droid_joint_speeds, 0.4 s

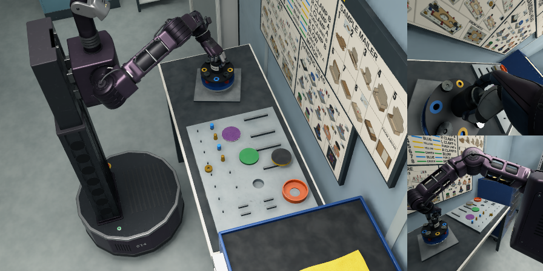R joints 112 -18 -132 71 -78 81 -44, 515 79 150, 0 0 -100, 54 -84 0, 46, tips 11 9 105, 20 68 105, 5 67 105, -9 36 47, -18 35 42. Torso joints 592. Base. Camera 129 -1400 1577, 12 61 -78, 96 -28 -7

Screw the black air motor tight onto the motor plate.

[0.01, 0.00, 0.00, 0.01, 0.01, 0.00, 0.01, 0.22, -0.002, -0.044, 0.001, 0.000, 0.033, 0.001, 0.000, 0.031, 0.002, -0.001, -0.001, 0.005, -0.001, 0.000, 0.004, 0.000, 0.000, 0.000, 0.000]
